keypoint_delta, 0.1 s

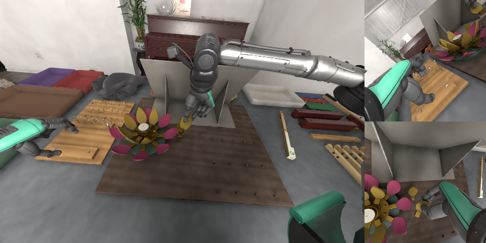R 35 292 308, -35 89 -27, 56 44 70, 0, tips 15 39 123, 24 51 125, 6 53 124, -10 43 56, -22 42 51. L -347 332 226, 15 91 39, -33 42 -84, 58, tips 15 -10 124, 24 -84 125, 6 -83 126, -10 -41 66, -21 -39 60. Base. Camera 428, 4 70 71, 100 -6 0

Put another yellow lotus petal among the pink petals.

R493494496491501511494501508t506531483i494481490m498484491r500500500l500500500 L500500500499501496502497503t500500500i500499500m500500500r500500500l500499499 B500500500
